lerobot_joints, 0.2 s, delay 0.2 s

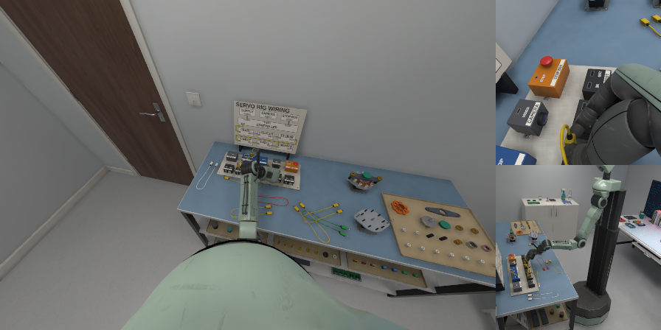R joints 9 18 87 -34 -78 120, 694 -218 79, 67 -8 -74, -37 -90 -24, 3, tips 19 40 148, 21 70 150, 8 54 76, -14 52 67. Torso joints 698. Base. Head -8 50. Camera 106 -11 854, 64 -9 -76, -13 -99 0
{"j1.pos": 9.3, "j2.pos": 17.8, "j3.pos": 86.8, "j4.pos": -33.7, "j5.pos": -78.2, "j6.pos": 120.3, "grip.pos": 3, "thumb_x.pos": 19.2, "thumb_y.pos": 39.7, "thumb_z.pos": 148.3, "index_x.pos": 21.4, "index_y.pos": 69.8, "index_z.pos": 150.3, "middle_x.pos": 8.4, "middle_y.pos": 53.7, "middle_z.pos": 75.8, "ring_x.pos": -13.6, "ring_y.pos": 52.1, "ring_z.pos": 66.8, "t1.pos": 697.7, "forward.pos": 0.0, "left.pos": 0.0, "turn_left.pos": 0.0, "pan.pos": -7.6, "tilt.pos": 49.8}

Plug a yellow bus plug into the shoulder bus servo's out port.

{"j1.pos": 5.9, "j2.pos": 18.8, "j3.pos": 82.6, "j4.pos": -42.0, "j5.pos": -78.2, "j6.pos": 122.5, "grip.pos": 0, "thumb_x.pos": 20.3, "thumb_y.pos": 51.7, "thumb_z.pos": 145.3, "index_x.pos": 23.4, "index_y.pos": 56.7, "index_z.pos": 146.3, "middle_x.pos": 8.4, "middle_y.pos": 52.9, "middle_z.pos": 76.4, "ring_x.pos": -13.6, "ring_y.pos": 52.1, "ring_z.pos": 66.7, "t1.pos": 697.7, "forward.pos": 0.0, "left.pos": 0.0, "turn_left.pos": 0.0, "pan.pos": -7.5, "tilt.pos": 49.8}
